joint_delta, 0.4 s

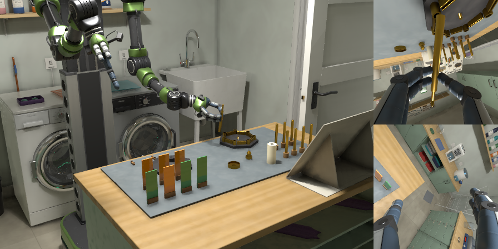R joints 2 51 73 15 -107 23, 845 -225 1328, 80 -4 -59, 53 -42 74, 126, tips 0 -75 146, 12 74 147, -12 74 147. L joints 4 -3 78 -97 -54 -12, 606 384 1010, 88 33 -35, -21 92 33, 8, tips 0 11 145, 12 -13 146, -12 -13 146. Torso joints 821. Base. Camera 2022 -680 1573, -80 50 -32, 53 85 -2

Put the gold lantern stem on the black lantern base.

R500499502499499500500i500500500m500500500 L560628265465351879492t500479490i500518492m500518492 B500500500
